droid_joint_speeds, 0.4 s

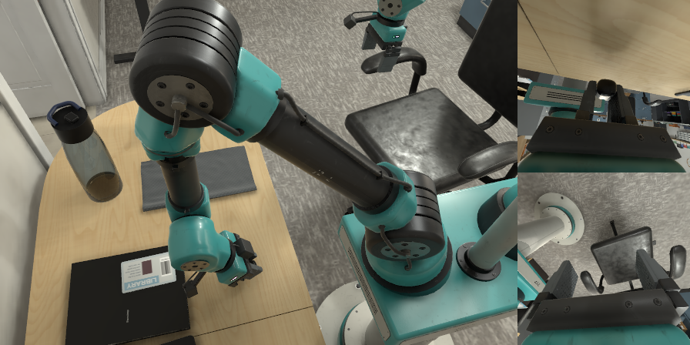R joints -33 36 113 -19 41 140, 519 19 219, 0 8 -100, 100 -1 0, 94. L joints 70 20 139 14 34 13, 86 473 63, 6 -56 -83, 99 10 0, 25. Camera -286 546 862, 60 -15 -78, -24 -97 0

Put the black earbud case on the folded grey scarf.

[0.00, 0.00, 0.00, 0.00, 0.00, 0.00, 0.00, -0.63, -0.05, -0.18, -0.26, 0.29, 0.43, 0.79]
